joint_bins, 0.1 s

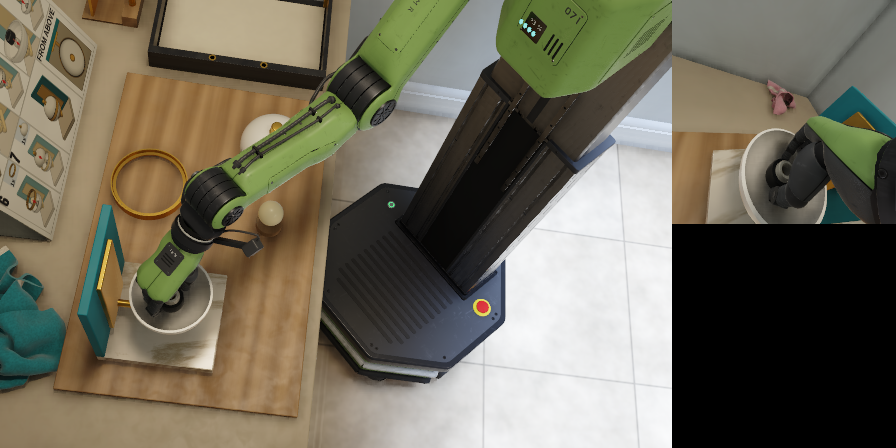R joints 32 -4 62 -58 -6, 663 -109 134, 0 0 -100, 99 11 0, 27, tips 14 17 125, 15 74 125, 6 45 69, -10 42 62. Torso joints 883. Base. Camera 864 253 1357, -37 -23 -90, -76 63 15

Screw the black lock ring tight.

128 128 128 128 128 64 122 130 128 134 126 128 128 128 128 128 128 128 128 128 128 128
